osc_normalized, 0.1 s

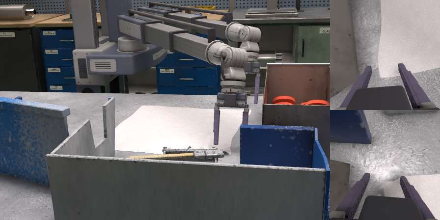R 572 -950 44, -3 -35 -94, -100 5 1, 66. L 591 -554 44, -3 -35 -94, -100 5 2, 58. Camera 699 -2167 550, -24 92 -31, 97 23 -5

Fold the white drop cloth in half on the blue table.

[0.002, 0.001, -0.038, 0.000, 0.000, 0.000, -0.65, 0.000, 0.000, -0.038, 0.000, 0.000, 0.000, -0.44]
